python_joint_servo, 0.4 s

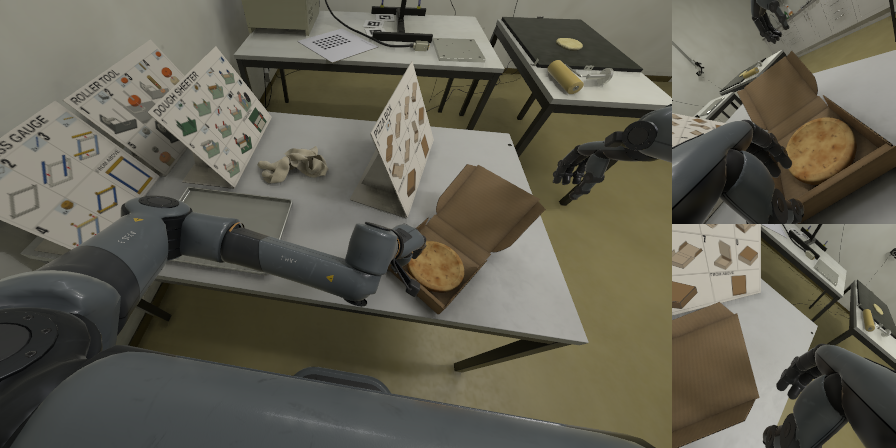R joints 77 90 -90 93 93 -48 21, 609 -459 931, -19 0 -98, 98 0 -19, 43, tips 17 17 124, 26 76 125, 6 77 125, -15 77 121. L joints 52 35 -86 119 12 -62 73, 426 -110 812, 5 -10 -99, -80 60 -10, 37, tips 17 -20 123, 26 -74 125, 6 -74 125, -15 -74 121. Torso joints 616. Base. Camera 121 10 1361, 57 9 -82, 15 -99 0
right.servo_j([1.346, 1.569, -1.573, 1.619, 1.621, -0.829, 0.369])
right.gripper.move(0.043)
right.move_thumb(0.017, 0.017, 0.124)
right.move_index(0.026, 0.076, 0.125)
right.move_middle(0.006, 0.077, 0.125)
right.move_ring(-0.015, 0.077, 0.121)
left.servo_j([0.902, 0.616, -1.502, 2.075, 0.209, -1.081, 1.276])
left.gripper.move(0.037)
left.move_thumb(0.017, -0.020, 0.123)
left.move_index(0.026, -0.074, 0.125)
left.move_middle(0.006, -0.074, 0.125)
left.move_ring(-0.015, -0.074, 0.121)
torso.move(0.616)
base.move(0.000, 0.000, 0.000)

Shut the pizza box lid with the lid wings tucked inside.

right.servo_j([1.347, 1.547, -1.572, 1.589, 1.611, -0.838, 0.402])
left.servo_j([0.917, 0.621, -1.523, 2.073, 0.201, -1.066, 1.232])
left.move_index(0.026, -0.074, 0.124)
